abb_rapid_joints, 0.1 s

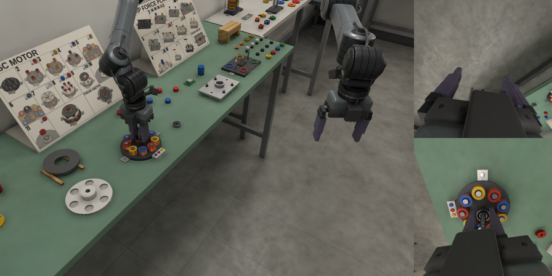R joints 6 31 -15 64 -53 -48 82, 381 -390 49, 0 0 -100, -39 -92 0, 29. L joints 25 -4 -8 69 0 -94 8, 570 169 228, 0 0 -100, 0 -100 0, 94. Torso joints 692. Base. Camera 1244 -185 788, -76 2 -65, 0 100 3
T_ROB_R: MoveAbsJ [6.3,31.2,-15.1,63.8,-52.9,-48.5,81.6], vmax, fine, tool0;
T_ROB_R: g_MoveTo 29.1;
T_ROB_L: MoveAbsJ [25.0,-3.5,-7.6,68.8,0.3,-94.1,8.1], vmax, fine, tool0;
T_ROB_L: g_MoveTo 94.0;
Set_torso [692.3];
Set_base [0.0,0.0,0.0];

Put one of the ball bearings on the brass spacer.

T_ROB_R: MoveAbsJ [6.4,31.1,-15.1,63.6,-52.8,-48.4,81.4], vmax, fine, tool0;
T_ROB_R: g_MoveTo 44.1;
T_ROB_L: MoveAbsJ [25.0,-3.5,-7.6,68.9,0.3,-94.2,8.0], vmax, fine, tool0;
Set_base [-0.1,-0.1,0.0];
